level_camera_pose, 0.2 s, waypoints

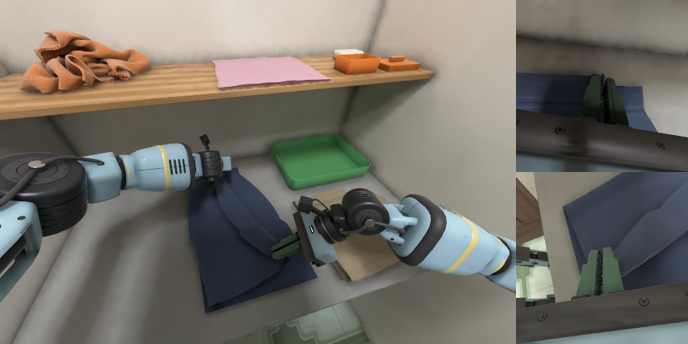R 48 431 197, -74 67 -8, -11 0 99, 5. L -157 464 557, -9 64 76, 99 0 12, 6. Base. Head -3 42. Camera 1323, 0 67 74, 100 0 0
R512608299426567492489500599005 L461616389491564576599500512006 B500500500 E500500

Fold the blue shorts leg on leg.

R515611300426567493490500600007 L462617390490564576599500513007 E499500
